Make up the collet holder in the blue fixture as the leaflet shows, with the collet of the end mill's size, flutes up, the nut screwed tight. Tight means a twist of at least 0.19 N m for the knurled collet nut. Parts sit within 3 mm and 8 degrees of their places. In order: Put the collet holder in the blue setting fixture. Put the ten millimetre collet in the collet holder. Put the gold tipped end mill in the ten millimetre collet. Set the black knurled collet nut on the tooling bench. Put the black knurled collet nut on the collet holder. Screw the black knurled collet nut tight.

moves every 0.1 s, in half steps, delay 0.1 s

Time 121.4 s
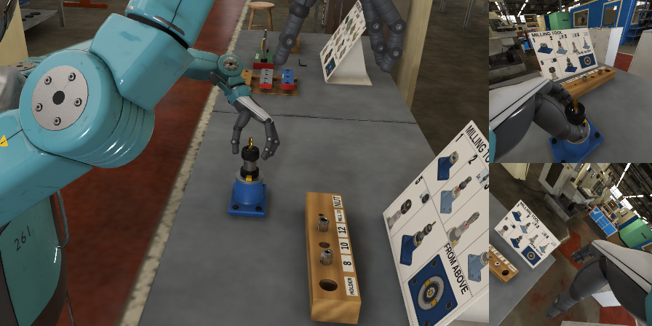C528 R527538389500600500600500502096t515488623i521606624m504606625e467544357 L509636520484581443404499527056t515489625i522417626m504418625e425584545

L497500498511478498500
L496500499511474498500
L497498498511472498500
L497498498513472499500
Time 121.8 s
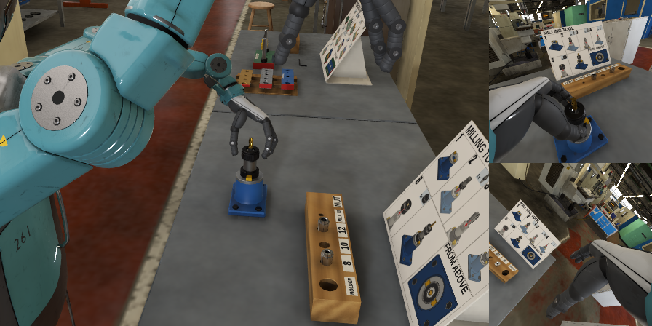C528 R527538389500600500600500502096t515488623i521606624m504606625e467544357 L508636519494585448400499509056t515489625i522417626m504418625e416584547

L497500498513472499500
L500500497513472499500
L500498497512472501500
L498498499512470501500
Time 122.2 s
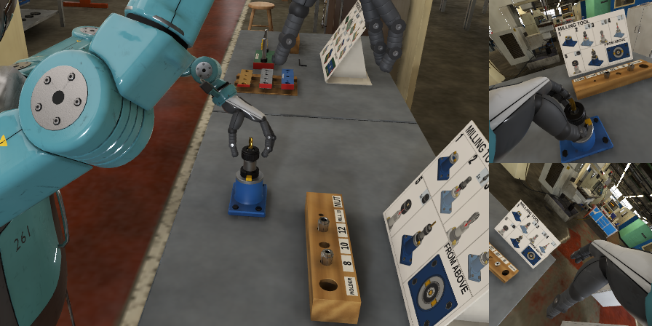C528 R527538389500600500600500502096t515488623i521606624m504606625e467544357 L508636519503589455400499491056t515489625i522417626m504418625e412584548

L500498497512470501500
L500498497510472503500
L500500497511472505500
L501500498511472505500
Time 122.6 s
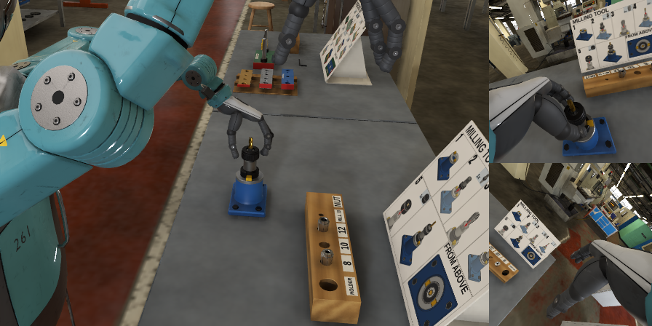C528 R527538389500600500600500502096t515488623i521606624m504606625e467544357 L508636519511593465405499468056t515489625i522417626m504418625e410584549

L501500498510472503500
L500500497509472504500
L498500496509470504500
L501498496508470506500e530488497
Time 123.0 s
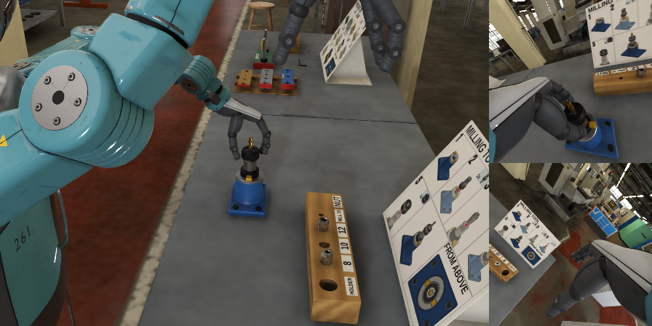C528 R527538389500600500600500502096t515488623i521606624m504606625e467544357 L508636519515596475414500449056t515489625i522417626m504418625e413583548

L501498498508472506500
L501498498508472506500
L500502497508472506500
L500500497507472507500
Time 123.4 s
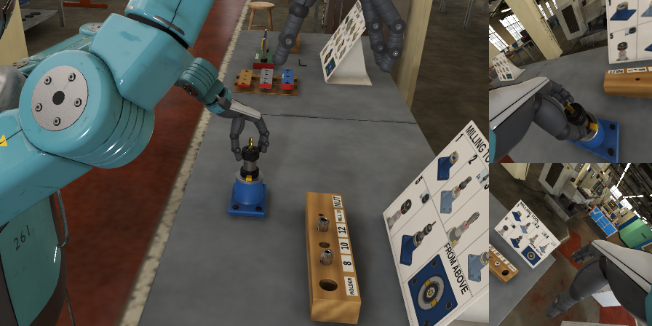C528 R527538389500600500600500502096t515488623i521606624m504606625e467544357 L508636519515597484427500432056t515489625i522417626m504418625e419581547

L500500497507472507500e540482489
L501500498507472507500
L501500498505472506500
L501500498504472508500
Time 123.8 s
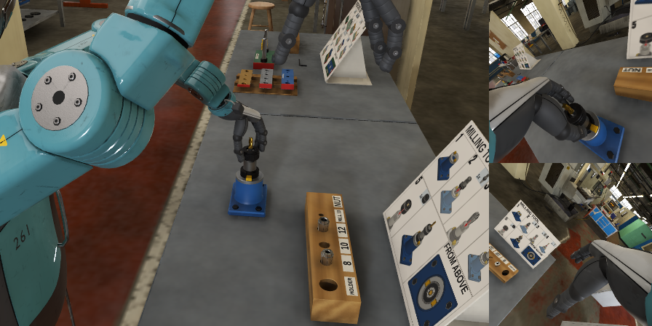C528 R527538389500600500600500502096t515488623i521606624m504606625e467544357 L508636519513599491443500418056t515489625i522417626m504418625e427578544

L501500498504472508500
L501500498504472508500
L501500498504472508500
L503498500503472507500e540484479
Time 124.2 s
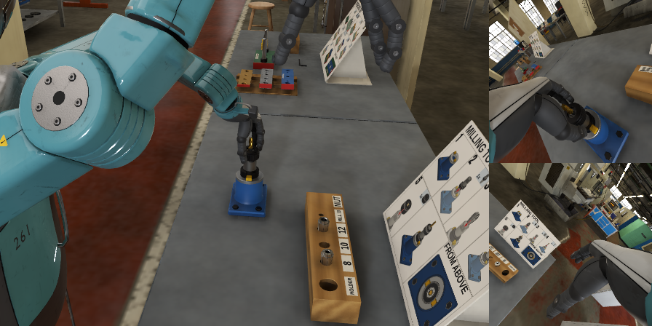C528 R527538389500600500600500502096t515488623i521606624m504606625e467544357 L508636519509599495459500409056t515489625i522417626m504418625e433577541

L502498497503472507500
L501498498503472507500
L501500498501472506500
L501500498501472506500
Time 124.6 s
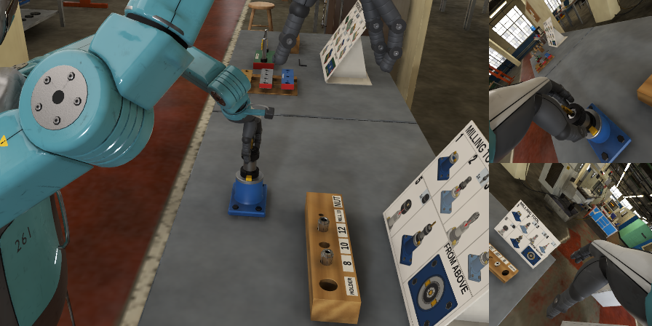C528 R527538389500600500600500502096t515488623i521606624m504606625e467544357 L508635519505600499481500402056t515489625i522417626m504418625e442574536

L501500498501472506500
L500502500501472506500
L500502500501472506500
L501500498500472503500
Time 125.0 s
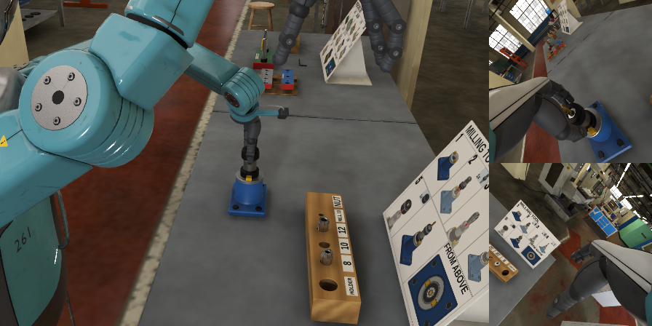C528 R527538389500600500600500502096t515488623i521606624m504606625e467544357 L508636519502600500499500400056t515489625i522417626m504418625e447574533

L501500498500476503500
L500500500500480503500
L502500501499484502500
L500500500500490500500
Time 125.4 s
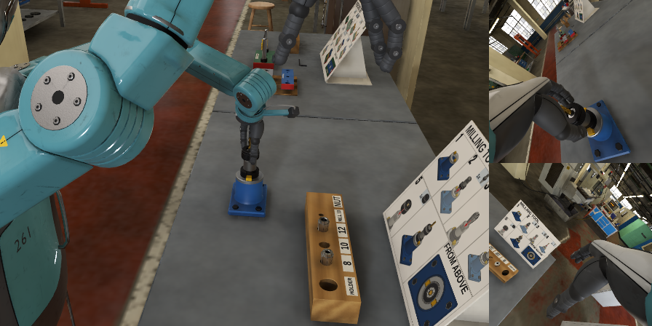C528 R527538389500600500600500502096t515488623i521606624m504606625e467544357 L508635518500600500516500401056t515489625i522417626m504418625e451575529

hold
L500500500500498500500
hold
hold
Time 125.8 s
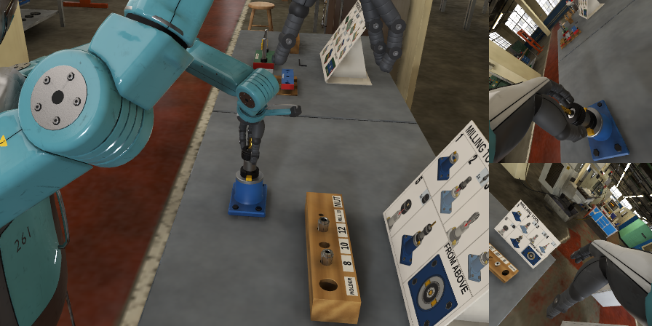C528 R527538389500600500600500502096t515488623i521606624m504606625e467544357 L508635518500600500520500402056t515489625i522417626m504418625e452575529

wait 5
Lt500498500i500502500m500502500
Lt500497500i500501500m500501500
Lt501489499i499506499m500503499
Lt500499500i500501500m500501500
Lt500492499i500506500m500504500
Lt500503500i500500501m500501500
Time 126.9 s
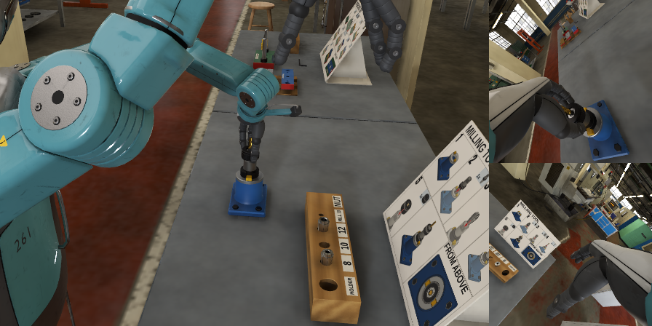C528 R527538389500600500600500502096t515488623i521606624m504606625e467544357 L508635518500600500520500402047t515483624i521421625m504421625e452575529

Lt500499500i500502500m500501500
Lt500497500i500506499m500504500
Lt500496500i500506499
Lt500496500i500505500m500504500
Lt500501500i500499500m500504500
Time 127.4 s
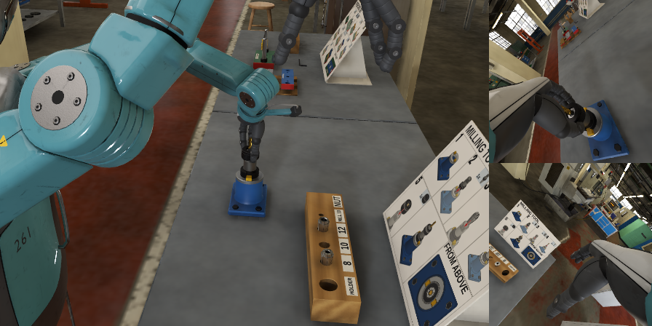C528 R527538389500600500600500502096t515488623i521606624m504606625e467544357 L508635518500600500520500402040t515480624i521426625m504425625e452575529

Lm500504500
Lm500504500
Lt500492499i500506499m500501499
Lt501482497i499512498m500504499
Lt502477495i499515497m500506498
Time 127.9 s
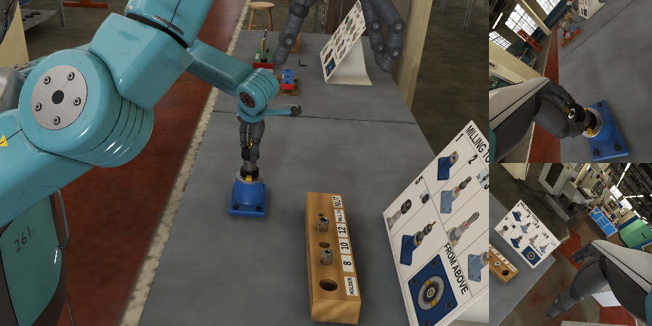C528 R527538389500600500600500502096t515488623i521606624m504606625e467544357 L508635518500600500520500402038t515480624i521427625m504428625e452575529

Lt501483496i499511498
Lt501483496i500512498m500507498
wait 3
L498500499500508500500
L498500499500516500500
L500500500500526500500
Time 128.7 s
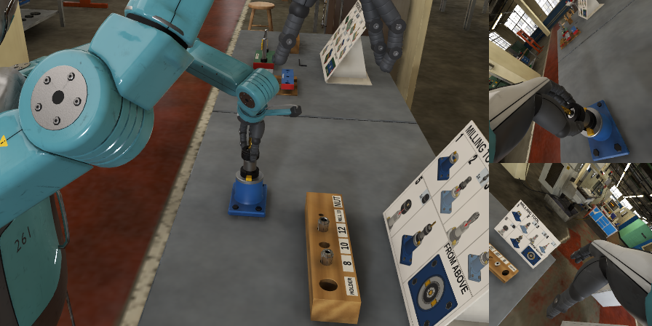C528 R527538389500600500600500502096t515488623i521606624m504606625e467544357 L508635518500600500518500402035t515478624i522428625m504428625e451575529

L498500499500532500500e478492516
L498500499500536500500i499512497
L498500499500536500500
L498500499500536500500t500480495i499514497
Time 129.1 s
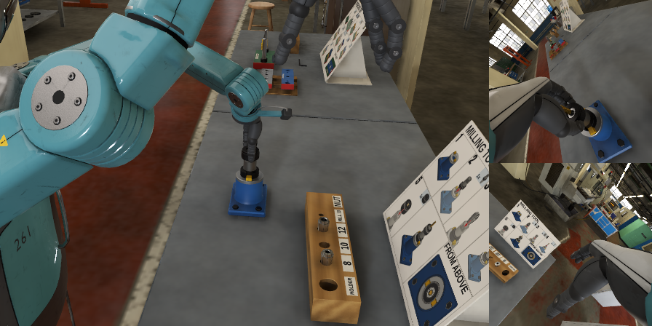C528 R527538389500600500600500502096t515488623i521606624m504606625e467544357 L508635518500600500496500400035t516478624i522428625m503428625e448574532

L500498500500538500500t500478494i499515496m501508498
L497498500499538502500t501475493i499517496
L497498500500536500500
L497498500500536500500t500478494i499515496
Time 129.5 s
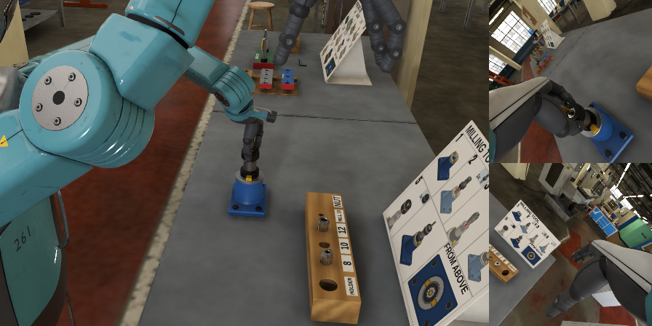C528 R527538389500600500600500502096t515488623i521606624m504606625e467544357 L508635518499600500469500405035t516478624i522428625m504428625e442575536

L500498500500536500500t500476493i498517495m501509497
L499498502500536500500e471500516
L499498502500536500500
L497498500498536499500t500475493
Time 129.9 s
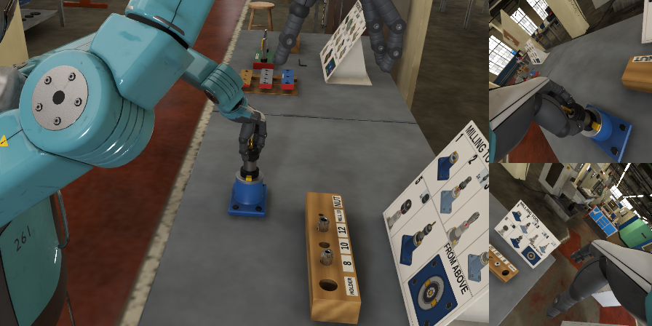C528 R527538389500600500600500502096t515488623i521606624m504606625e467544357 L508635518499600501443500418035t516478624i521428625m504429625e434575541

L497498500498536499500
L497498500500536500500
L498498499500536500500
L499498502500536500500
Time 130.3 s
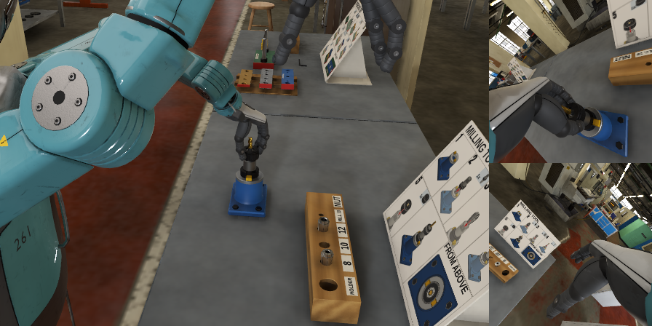C528 R527538389500600500600500502096t515488623i521606624m504606625e467544357 L508635518500600501423500436035t516478624i521428625m504428625e428577544

L499498502500538500500
L499498502500538500500
L499500502499536502500
L499500502499536502500
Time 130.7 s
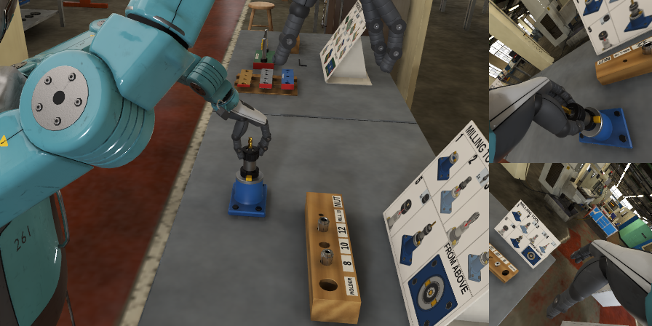C528 R527538389500600500600500502096t515488623i521606624m504606625e467544357 L508635518500600501409500459035t516478624i521428625m504428625e422579546

L499498502498536499500
L499498502498536499500
L499498502500534500500t499475493m501508498
L499498502500528500500
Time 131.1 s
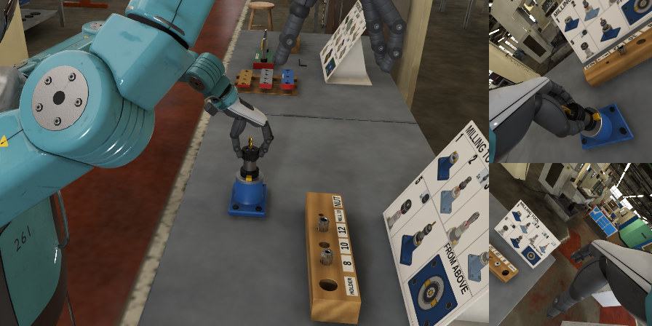C528 R527538389500600500600500502096t515488623i521606624m504606625e467544357 L508635518500600501402500481035t516478624i521428625m504428625e419581547

L499498502500522500500
hold
hold
hold
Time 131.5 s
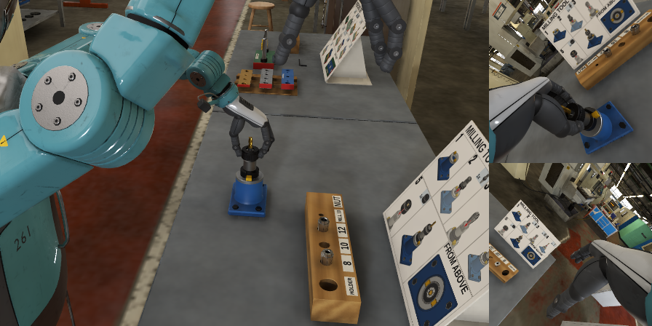C528 R527538389500600500600500502096t515488623i521606624m504606625e467544357 L508635518500600501400500497035t515478624i521428625m504428625e417581547

L499500502499508502500
L499500502499518502500
L499500502500526500500
L500500503500532500500
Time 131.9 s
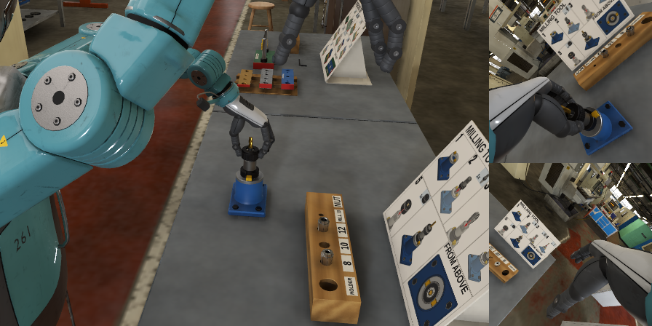C528 R527538389500600500600500502096t515488623i521606624m504606625e467544357 L508635518500600500400500504035t515478624i521428625m504428625e417581547

L500500503500536500500
L499500502500538500500
L499500502500538500500
L499500502500538500500e512490501
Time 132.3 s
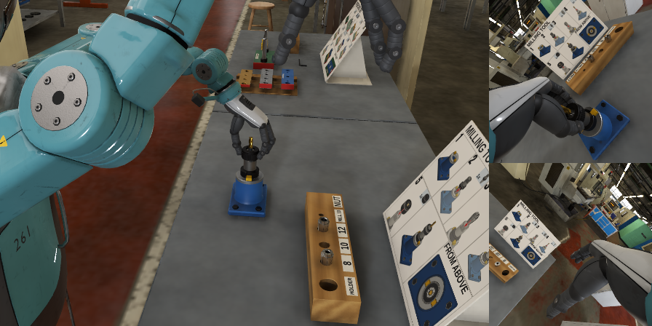C528 R527538389500600500600500502096t515488623i521606624m504606625e467544357 L508635519500600501404500528035t515478624i521428625m504428625e417582547

L499500502500538500500
L500500503502538501500
L499500502500538503500
L499500502499538502500
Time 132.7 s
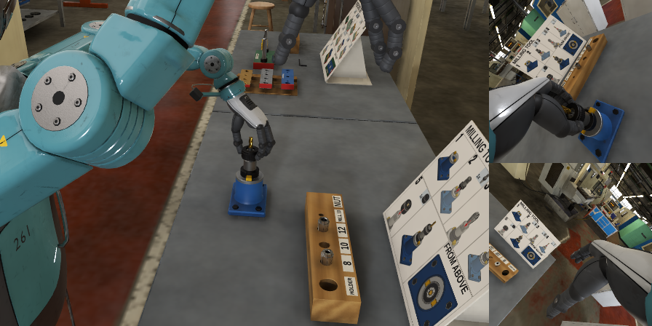C528 R527538389500600500600500502096t515488623i521606624m504606625e467544357 L508635519500600501415500553035t515478624i521428625m504428625e419580547

L499498502500538500500
L499498502500538500500
L502498501500538500500
L502498501500538500500
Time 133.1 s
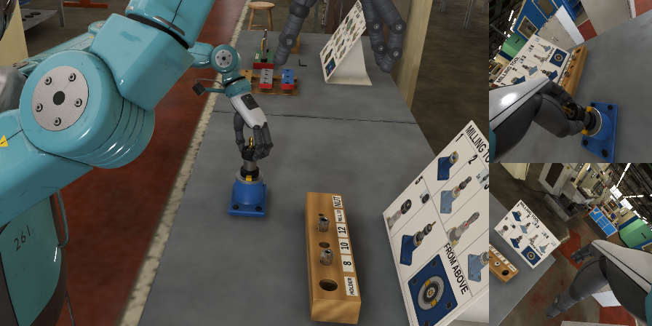C528 R527538389500600500600500502096t515488623i521606624m504606625e467544357 L508635519500600500436500576035t515478624i521428625m504428625e425580545

L500498500500538500500
L500498500500538500500
L500498500502538501500t500479494i500515496
L500498500502536501500t499482495i500513497m500507498e539492484
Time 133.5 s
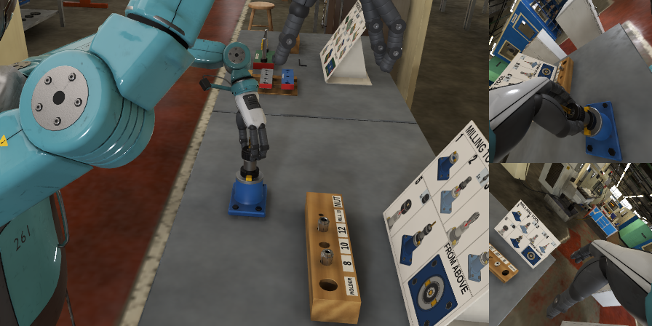C528 R527538389500600500600500502096t515488623i521606624m504606625e467544357 L508635519501600500456500590035t515478624i521428625m504428625e430580543

L500498500500536500500t499483496i499512497m500506498
L502498501500538500500t500482496i499513497m500507498
L502498501502538501500t500483496i499512497m501506498
L503498500502536501500t500480495i499513497m501507498
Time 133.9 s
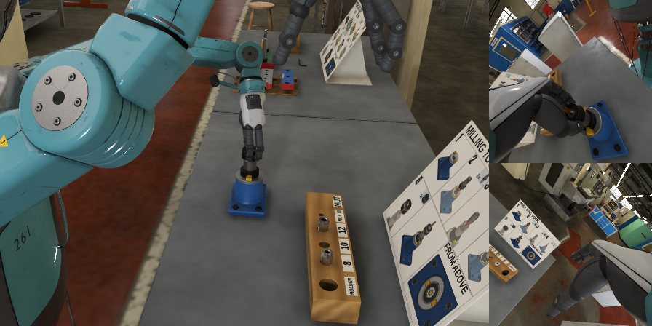C528 R527538389500600500600500502096t515488623i521606624m504606625e467544357 L508635519501600500485500599035t515478624i522428625m504428625e440580538

L503498500500536500500t500478494i499515497m501508498
L500498500500538500500t501475493i499517496m501509497
L500498500502538501500
L502498501502536501500
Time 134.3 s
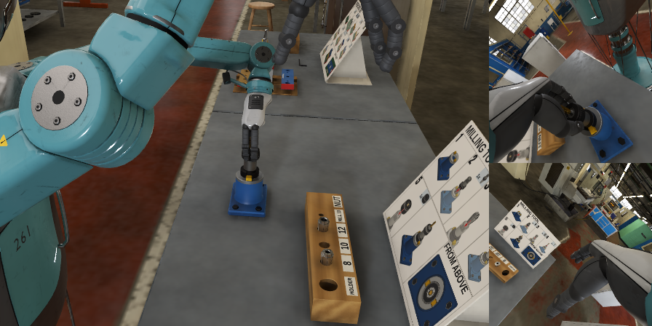C528 R527538389500600500600500502096t515488623i521606624m504606625e467544357 L508635519501600500513500599035t515478624i522428625m504428625e447581533

L502496501500528500500
L500498500500520500500
L500498500501512498500t501478494i498515496m500508498
Lt501481495i498513497m500507498
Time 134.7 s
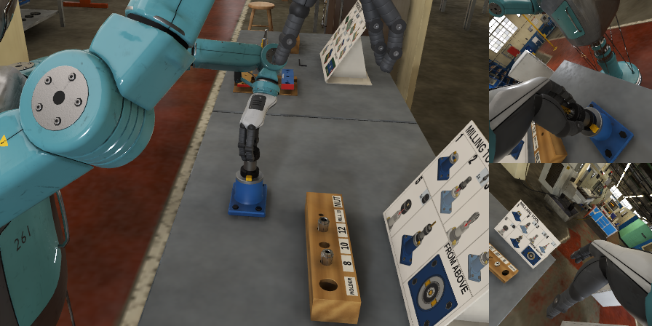C528 R527538389500600500600500502096t515488623i521606624m504606625e467544357 L509635519500600499531500595035t515478624i522428625m504428625e452581529

Lt501482495
Lt501479495i499514497
Lt501483496i499512497m501506498
Lt500494499i500504499m500502499
Lt500501500i500499500m500499500
Lt500501500i500499500m500499500
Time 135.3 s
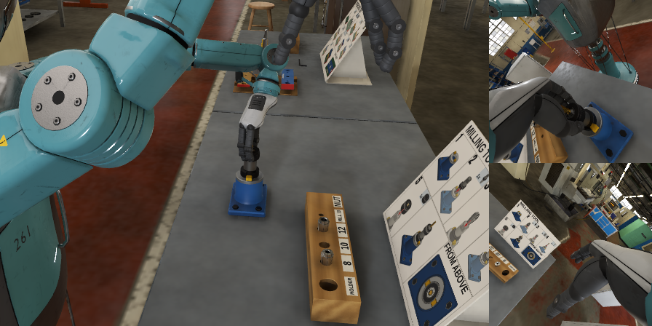C528 R527538389500600500600500502096t515488623i521606624m504606625e467544357 L509635519501600500532500595037t515479624i522427625m504427625e452581529

Lt500502500i500499500m500498500
Lt500502500i500499500m500498500
Lt500506500i500495500m500495500
Lt500510500i499489500m500491500
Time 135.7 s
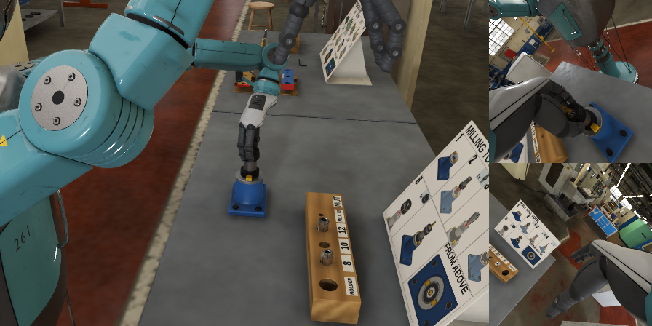C528 R527538389500600500600500502096t515488623i521606624m504606625e467544357 L509635519501600500532500595041t515481624i522425626m504425625e452581529

Lt500508500i499492500
hold
hold
Li500501500
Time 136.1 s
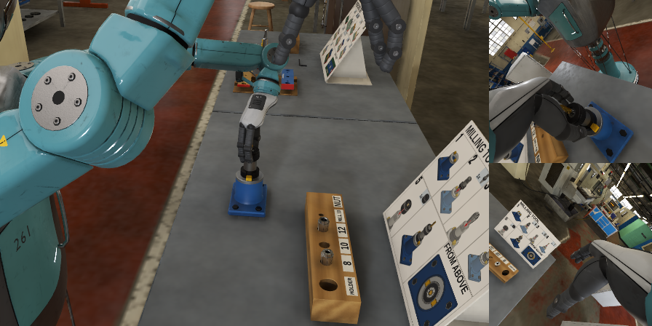C528 R527538389500600500600500502096t515488623i521606624m504606625e467544357 L509635519501600500532500595059t515490624i521416626m504416625e452581529

L500500500502498501500
L500500497502486501500e489490509
L500500497500472500500
L498500499498454499500
L500500500498440499500
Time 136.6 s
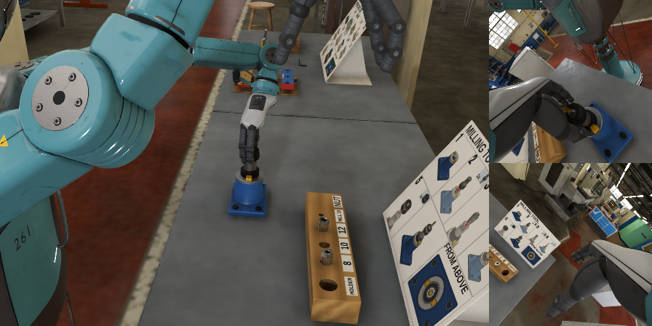C528 R527538389500600500600500502096t515488623i521606624m504606625e467544357 L509635518500600501522499597059t515490624i521417626m504416625e449580531

L500498500500434500500
L500498500500434500500
L500498500498434499500
L499500502498434499500e437496529
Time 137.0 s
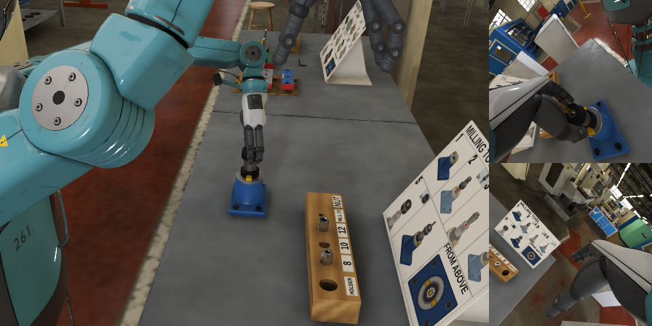C528 R527538389500600500600500502096t515488623i521606624m504606625e467544357 L509635518500600501471499596059t515490624i521417626m504416625e433580542

L499500502498434499500
L500500500498434499500
L500500500500434500500
L500500500500434500500
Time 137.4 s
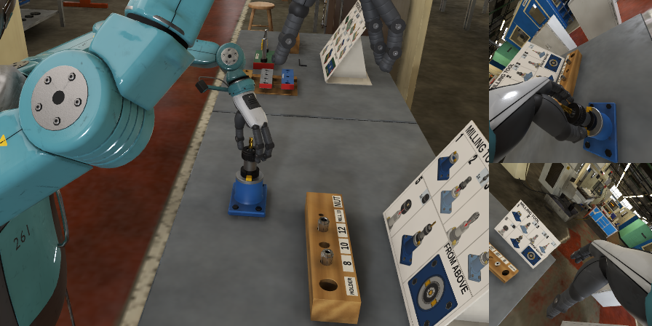C528 R527538389500600500600500502096t515488623i521606624m504606625e467544357 L509635519500600501430499571059t515490624i521417626m504416625e422580546

L500500500498434499500
L500500500498432499500
L501500498500432500500
L501500498500434500500
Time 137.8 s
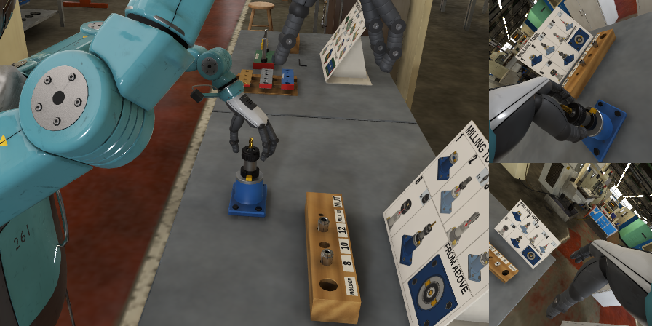C528 R527538389500600500600500502096t515488623i521606624m504606625e467544357 L509635519500600501407500536059t515490624i521417626m504416625e417581547

L502500501500434500500
L502500501500432500500
Re499500502 L500500500500432500500e525484493
L500500500498432499500
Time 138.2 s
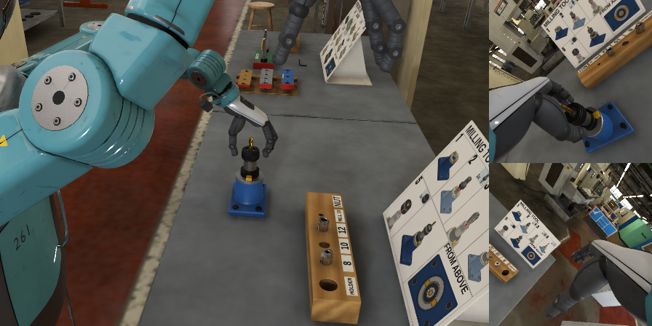C528 R527538389500600500600500502096t515488623i521606624m504606625e467544357 L509635519499600501402499482059t515490624i521417626m504416625e420579546

L502498501500432500500
L501500498500434500500
L501500498500434500500
L500500500500434500500
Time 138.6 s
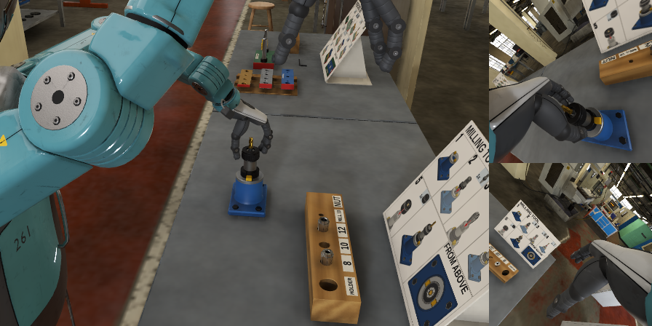C528 R527538389500600500600500502096t515488623i521606624m504606625e467544357 L508635519500600500422500438059t515490624i521417626m504416625e429576543

L500500500500434500500e560482471
L500500500502432501500
L501500498502432501500
L501502498500434500500
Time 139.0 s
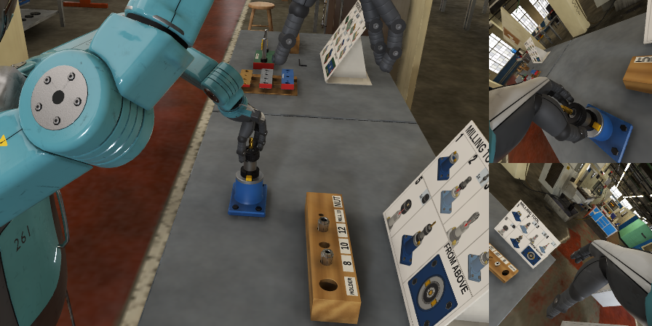C528 R527538389500600500600500502096t515488623i521606624m504606625e467544357 L508635519499600500461500408059t515490624i521417626m504416625e441574537

L501502498500434500500e546492467
L501500498500436500500
L501498498500448500500
L501500498500464500500
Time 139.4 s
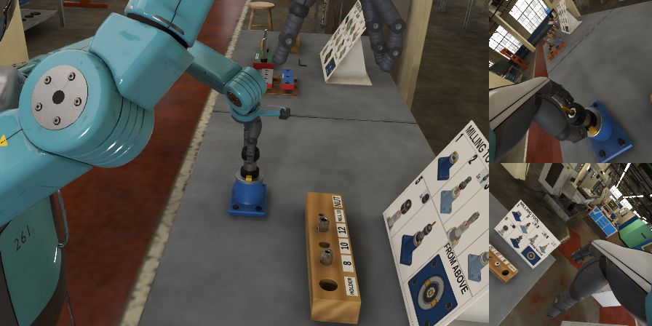C528 R527538389500600500600500502096t515488623i521606624m504606625e467544357 L508635518500600499507499400059t515490624i521417626m504416625e450573530

L501500498500480500500
hold
hold
Lt500499500
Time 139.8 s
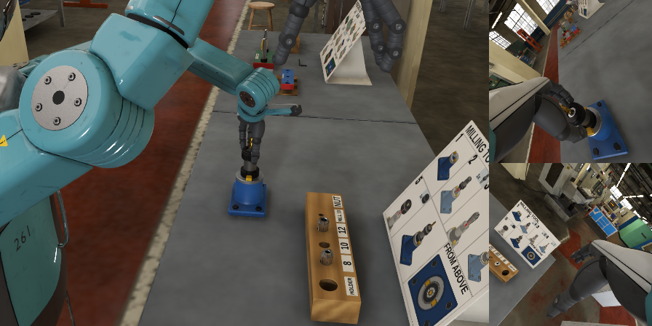C528 R527538389500600500600500502096t515488623i521606624m504606625e467544357 L509635518500600499520499402059t515490624i521417626m504416625e452573528

Lt500495500i500502500m500502500
Lt500498500
Lt500496500i500503500
Lt501490499i500507499m500504499
Lt500496500i500504500m500505500
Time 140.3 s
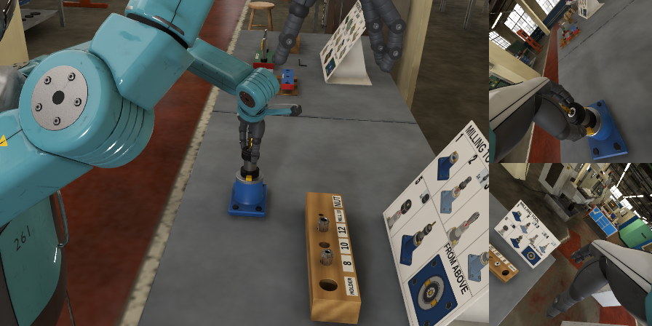C528 R527538389500600500600500502096t515488623i521606624m504606625e467544357 L509635518500600499520499402054t515487624i521419626m504418625e452573528

Lt500496500i500505500m500505500
Lt500497500i500504500m500505500
Lt500497500i500502500m500505500
Lt500497500i500499500m500505500
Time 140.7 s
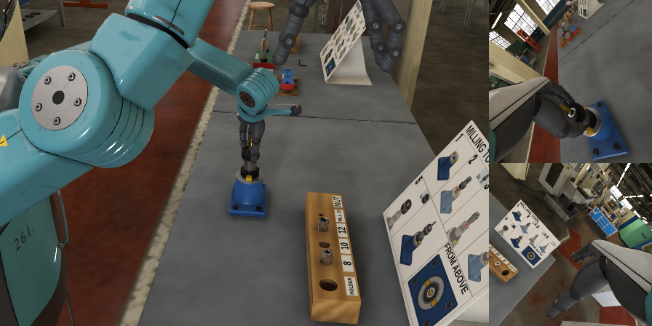C528 R527538389500600500600500502096t515488623i521606624m504606625e467544357 L509635518500600499520500402042t515481624i521424625m504424625e452573528

Lt500497500i500499500m500502500
Lt500501500i500501500
Lt500491498i500508499m501504499
Lt501482496i500514498m501507498
Lt502475493i500518496m500510497
Lt501483496i499512497m500507498
Lt501485496
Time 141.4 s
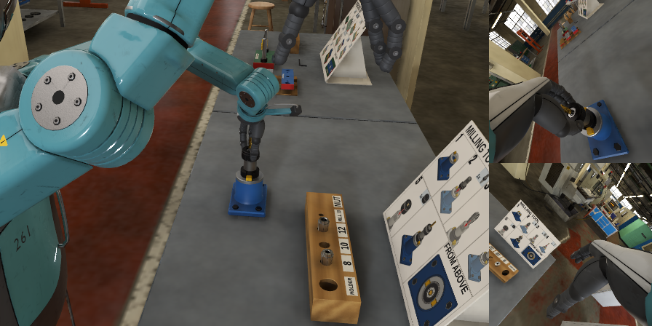C528 R527538389500600500600500502096t515488623i521606624m504606625e467544357 L509635518500600499520499402036t515477624i521426625m504427625e452573528

Li499511498
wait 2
L500500500500508500500
L498500499500516500500
L498500499500526500500
L498500499500532500500
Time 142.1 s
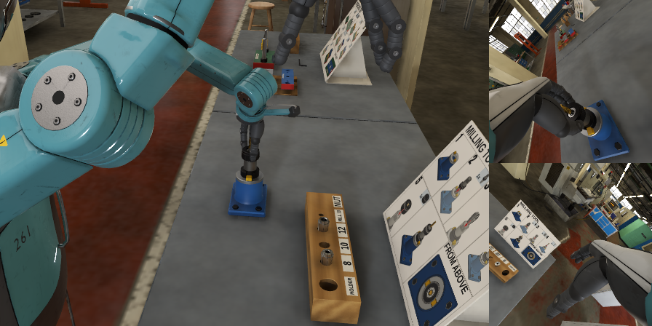C528 R527538389500600500600500502096t515488623i521606624m504606625e467544357 L508635518500600500512500401035t516477624i521426625m504427625e450573530

L498500499500536500500
L500500500500536500500e478492516
L500500500500536500500
L500498500500536500500
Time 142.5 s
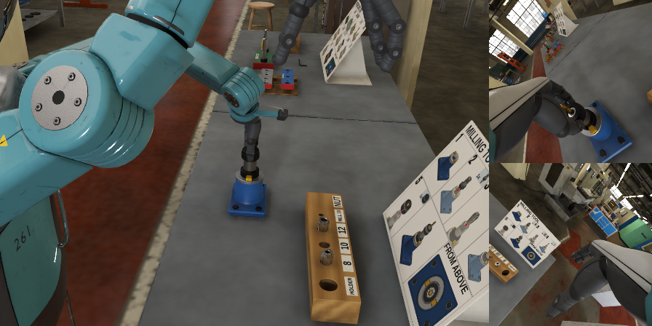C528 R527538389500600500600500502096t515488623i521606624m504606625e467544357 L508635518500600500486500401035t516477624i521426625m504427625e445572534

L499500502500536500500
L498500499500536500500
L498500499500536500500
L500500500500536500500
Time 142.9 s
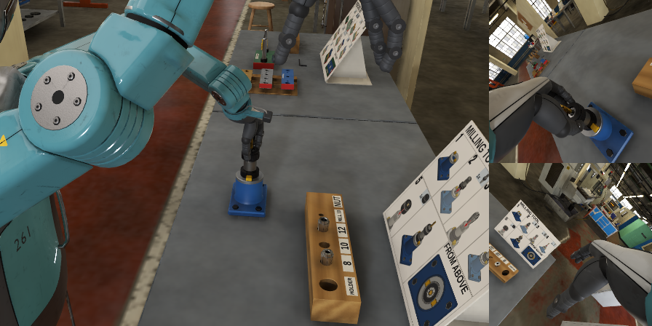C528 R527538389500600500600500502096t515488623i521606624m504606625e467544357 L508635518499600500463500407035t516477624i521426625m504427625e441573537

L500500500500536500500
L500498500500536500500
L500500500500538500500
L500500500498538499500
